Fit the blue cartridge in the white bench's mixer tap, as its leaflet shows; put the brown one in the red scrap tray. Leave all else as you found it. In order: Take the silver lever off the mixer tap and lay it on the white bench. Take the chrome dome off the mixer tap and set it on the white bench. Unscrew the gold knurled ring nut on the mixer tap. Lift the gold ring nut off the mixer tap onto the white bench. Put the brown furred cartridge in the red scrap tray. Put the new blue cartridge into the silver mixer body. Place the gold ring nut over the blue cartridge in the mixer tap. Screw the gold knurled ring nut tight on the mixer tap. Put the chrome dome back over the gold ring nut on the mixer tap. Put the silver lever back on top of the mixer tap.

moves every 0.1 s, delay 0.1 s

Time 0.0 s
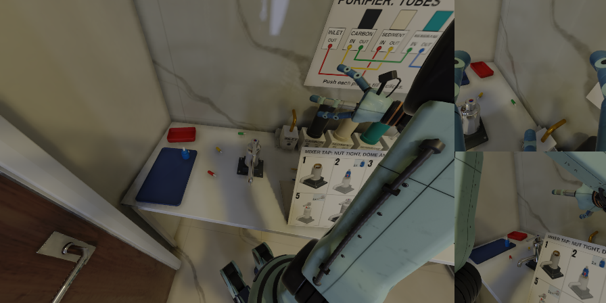C548 R576560365431510572572522566142t500418647i571541647m429541647e556508282

hold
B500502498
B500506494
B499512488
B499518482
B499523477
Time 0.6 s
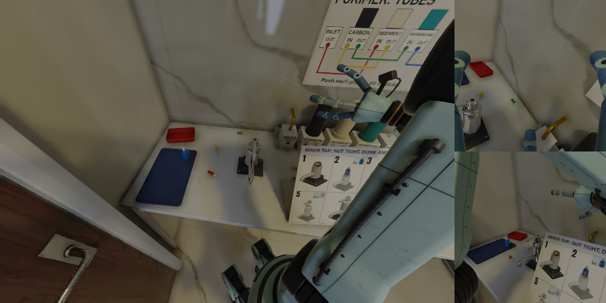C548 R576560365431510572572522566142t500418647i571541647m429541647e557508282

B499527473
B499530469
B500532466
B500534464
B499535464
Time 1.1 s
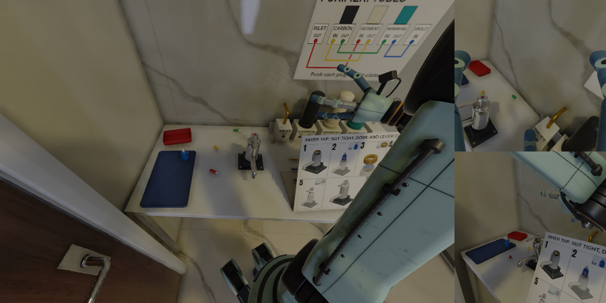C548 R576560365431510572572522566142t500418647i571541647m429541647e558508283

B499535465
B499533467
B499530469
B499526473
B499521477
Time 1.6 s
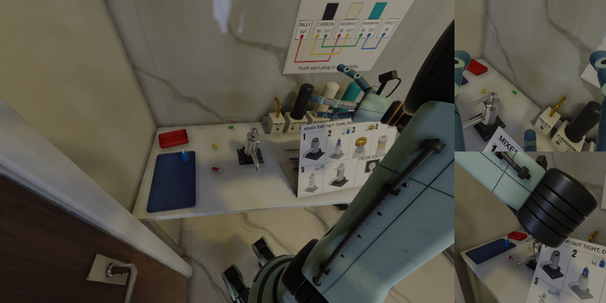C548 R576560365431510572572522566142t500418647i571541647m429541647e558508283

B500517482
B500512488
B500506494
hold
hold
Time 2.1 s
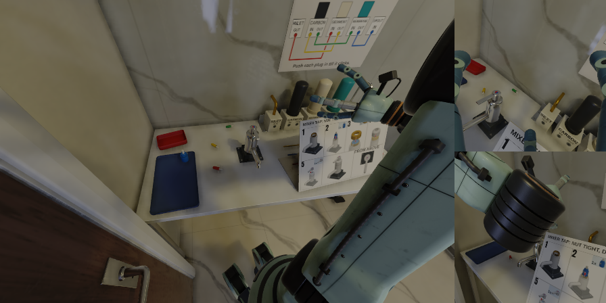C548 R576560365431510572572522566142t500418647i571541647m429541647e557508282

hold
hold
hold
hold
R492497501501495495500t500507500i494497500m506497500
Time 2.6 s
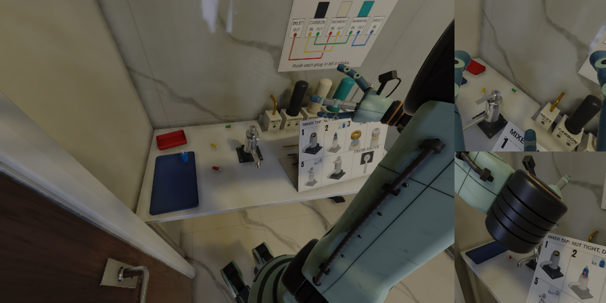C548 R576560365431510572572522566142t500418647i571541647m429541647e556508282

R482493501502490490500t500512500i490494500m510494500
R472490500502484484500t500511500i490494500m510494500
R464487499503479478500t500509499i491495499m509495499
R462488497504477474500t500506500i491495500m509495500
R463489495505477472500t500505500i490495500m510495500
